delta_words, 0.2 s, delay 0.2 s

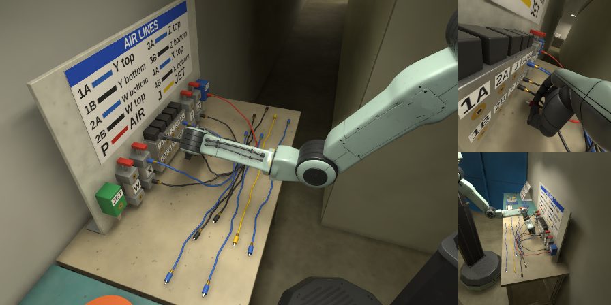R -143 712 823, -27 94 23, 31 -14 94, 0, tips 22 44 129, 24 69 131, 8 54 75, -14 52 67. Base. Camera 762, 0 66 76, 100 0 0

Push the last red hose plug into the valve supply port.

R left 19 down 2 away 6 cw 3 tipright 1t501510495i502489494m500500500r500500500 B500500500
